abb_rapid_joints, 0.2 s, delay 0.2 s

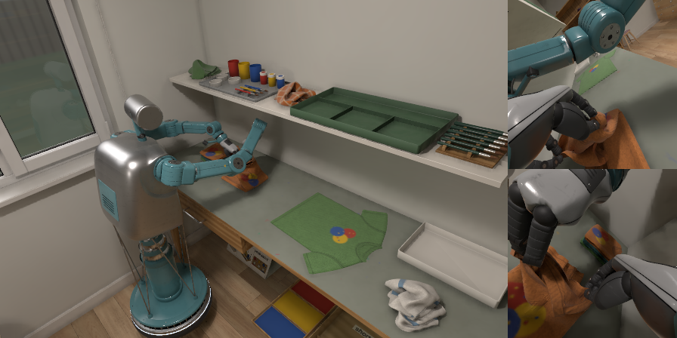R joints 80 12 -33 54 67 -98 -59, 625 -131 922, -1 -11 -99, 7 99 -11, 0, tips 16 46 121, 21 59 126, 6 57 125. L joints 93 8 -81 82 90 -50 -10, 504 -133 934, -1 -17 -99, -17 97 -16, 0, tips 14 -47 121, 21 -56 125, 1 -54 125. Torso joints 227. Base. Camera -486 -1400 1875, 57 64 -52, 71 -70 -9
T_ROB_R: MoveAbsJ [80.4,12.1,-33.1,53.6,66.9,-98.4,-58.8], vmax, fine, tool0;
T_ROB_R: g_MoveTo 0.0;
T_ROB_R: Set_thumb [16.2,46.0,121.3];
T_ROB_R: Set_index [20.6,58.5,125.6];
T_ROB_R: Set_middle [5.6,56.9,125.2];
T_ROB_L: MoveAbsJ [93.0,8.5,-81.4,82.0,89.7,-50.4,-9.8], vmax, fine, tool0;
T_ROB_L: g_MoveTo 0.0;
T_ROB_L: Set_thumb [13.5,-46.6,121.3];
T_ROB_L: Set_index [21.1,-55.6,125.3];
T_ROB_L: Set_middle [0.8,-53.8,124.6];
Set_torso [227.1];
Set_base [0.0,0.0,0.0];

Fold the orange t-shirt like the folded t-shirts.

T_ROB_R: MoveAbsJ [80.5,11.9,-33.2,53.4,66.8,-98.4,-58.8], vmax, fine, tool0;
T_ROB_R: Set_thumb [20.8,75.9,103.7];
T_ROB_R: Set_index [19.5,31.5,112.0];
T_ROB_R: Set_middle [5.1,44.1,118.5];
T_ROB_L: MoveAbsJ [93.0,8.5,-81.4,82.1,89.8,-50.4,-9.8], vmax, fine, tool0;
T_ROB_L: Set_thumb [20.7,-77.7,102.2];
T_ROB_L: Set_index [19.3,-29.0,111.0];
T_ROB_L: Set_middle [4.6,-41.1,117.6];
Set_base [0.0,9.8,0.0];
